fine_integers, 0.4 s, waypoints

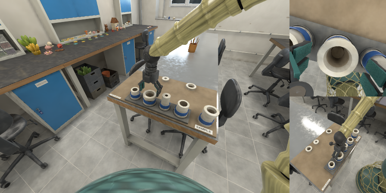R 651 -24 982, 1 0 -100, -46 -89 0, 103. Base. Camera 133 1 1402, 74 1 -67, 2 -100 0
65147,-2384,98185,-30535,7382,-83,10341,0,0,0

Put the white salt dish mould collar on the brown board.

65161,-2415,95587,-30553,7216,-2,10339,21,1,-1
